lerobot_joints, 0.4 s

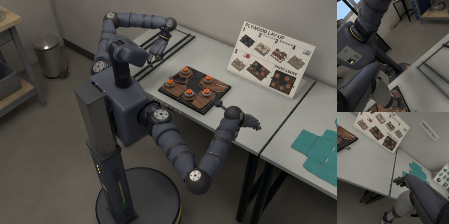R joints 81 107 -67 131 -94 66 -153, 381 -419 155, 0 0 -100, 100 0 0, 96, tips 15 -12 123, 21 106 124, 4 106 125, -13 107 122, -28 104 102. L joints 115 49 -111 100 136 -107 -123, 402 250 155, 0 -1 -100, 100 10 0, 70, tips 15 -4 124, 24 -89 126, 6 -89 125, -10 -40 62, -22 -39 58. Torso joints 624. Base. Camera -476 -1035 1351, 41 56 -72, 78 -62 -4
{"right_j1.pos": 81.5, "right_j2.pos": 107.1, "right_j3.pos": -66.7, "right_j4.pos": 130.7, "right_j5.pos": -94.2, "right_j6.pos": 66.3, "right_j7.pos": -152.8, "right_grip.pos": 100, "right_thumb_x.pos": 14.9, "right_thumb_y.pos": -12.1, "right_thumb_z.pos": 123.1, "right_index_x.pos": 21.1, "right_index_y.pos": 105.7, "right_index_z.pos": 124.2, "right_middle_x.pos": 4.0, "right_middle_y.pos": 106.3, "right_middle_z.pos": 125.3, "right_ring_x.pos": -12.5, "right_ring_y.pos": 106.7, "right_ring_z.pos": 121.6, "right_little_x.pos": -28.1, "right_little_y.pos": 104.4, "right_little_z.pos": 102.2, "left_j1.pos": 115.3, "left_j2.pos": 48.8, "left_j3.pos": -110.8, "left_j4.pos": 99.8, "left_j5.pos": 136.2, "left_j6.pos": -107.5, "left_j7.pos": -123.3, "left_grip.pos": 73, "left_thumb_x.pos": 15.4, "left_thumb_y.pos": -3.9, "left_thumb_z.pos": 124.3, "left_index_x.pos": 23.5, "left_index_y.pos": -89.1, "left_index_z.pos": 125.7, "left_middle_x.pos": 6.1, "left_middle_y.pos": -88.8, "left_middle_z.pos": 125.3, "left_ring_x.pos": -10.0, "left_ring_y.pos": -40.3, "left_ring_z.pos": 62.2, "left_little_x.pos": -21.7, "left_little_y.pos": -39.0, "left_little_z.pos": 58.0, "t1.pos": 623.6, "forward.pos": 0.0, "left.pos": 0.0, "turn_left.pos": 0.0}

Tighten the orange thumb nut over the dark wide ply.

{"right_j1.pos": 81.4, "right_j2.pos": 107.1, "right_j3.pos": -66.8, "right_j4.pos": 130.7, "right_j5.pos": -94.4, "right_j6.pos": 66.2, "right_j7.pos": -152.8, "right_grip.pos": 100, "right_thumb_x.pos": 14.9, "right_thumb_y.pos": -12.0, "right_thumb_z.pos": 123.1, "right_index_x.pos": 21.1, "right_index_y.pos": 105.6, "right_index_z.pos": 124.2, "right_middle_x.pos": 3.9, "right_middle_y.pos": 106.3, "right_middle_z.pos": 125.3, "right_ring_x.pos": -12.6, "right_ring_y.pos": 106.7, "right_ring_z.pos": 121.6, "right_little_x.pos": -28.2, "right_little_y.pos": 104.3, "right_little_z.pos": 102.2, "left_j1.pos": 123.4, "left_j2.pos": 68.1, "left_j3.pos": -113.8, "left_j4.pos": 95.2, "left_j5.pos": 138.3, "left_j6.pos": -109.3, "left_j7.pos": -106.1, "left_grip.pos": 73, "left_thumb_x.pos": 15.5, "left_thumb_y.pos": -3.8, "left_thumb_z.pos": 124.3, "left_index_x.pos": 23.5, "left_index_y.pos": -89.4, "left_index_z.pos": 125.7, "left_middle_x.pos": 6.2, "left_middle_y.pos": -89.1, "left_middle_z.pos": 125.3, "left_ring_x.pos": -10.0, "left_ring_y.pos": -40.3, "left_ring_z.pos": 65.2, "left_little_x.pos": -20.9, "left_little_y.pos": -38.7, "left_little_z.pos": 59.3, "t1.pos": 624.4, "forward.pos": 0.0, "left.pos": -0.1, "turn_left.pos": 0.0}
